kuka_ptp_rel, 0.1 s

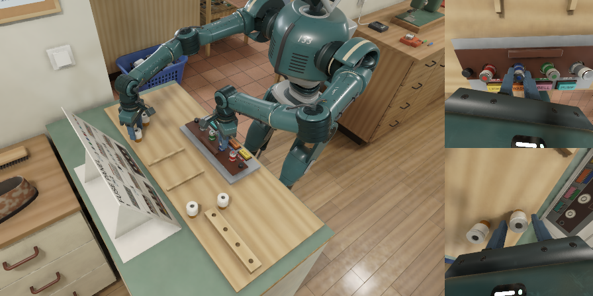R joints 79 15 -86 35 -97 82 -110, 636 -209 55, 0 0 -100, 77 64 0, 51. L joints 89 20 -104 102 -94 76 68, 408 31 71, 0 0 -100, -25 -97 0, 21. Torso joints 436. Base. Camera 910 639 873, -44 -53 -73, -80 59 5

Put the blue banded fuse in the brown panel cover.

R: PTP_REL {A1 -0.01, A2 0.07, A3 0.00, A4 0.16, A5 -0.01, A6 -0.01, A7 0.07}
R: GRIP(19.9)
L: PTP_REL {A1 -0.04, A2 -0.03, A3 -0.01, A4 0.01, A5 -0.07, A6 -0.08, A7 0.06}
L: GRIP(35.6)
